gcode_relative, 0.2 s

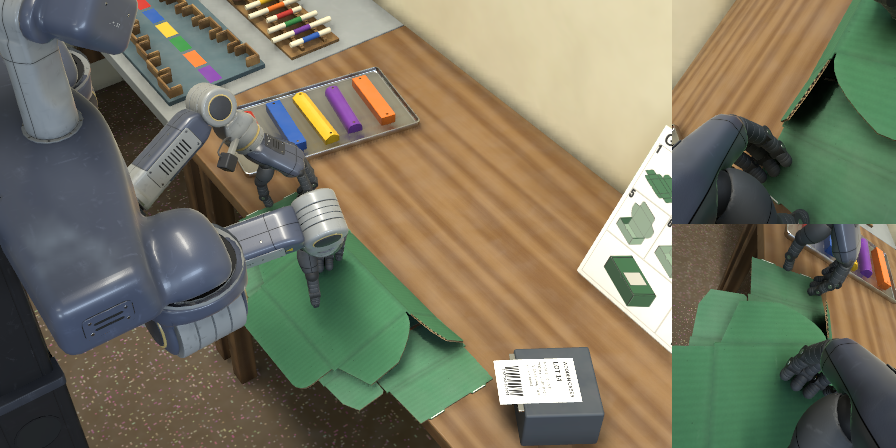R 359 9 49, -7 -13 -99, 49 86 -14, 69, tips 15 4 124, 21 90 125, 5 86 124, -11 84 121, -28 92 108. L 432 227 18, -2 2 -100, -86 52 3, 42, tips 15 -19 125, 21 -77 125, 4 -75 125, -12 -75 122, -28 -77 109. Base. Camera -173 -942 1259, 37 61 -70, 84 -55 -3

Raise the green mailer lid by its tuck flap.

T1 G91 G1 X4.4 Y-0.4 Z-2.4 A0.9 B-0.3 C-0.2 S70.2
T1 M100 (ring) -0.8 1.9 0.0
T2 G91 G1 X0.0 Y0.0 Z0.0 A0.0 B0.0 C0.0 S42.9
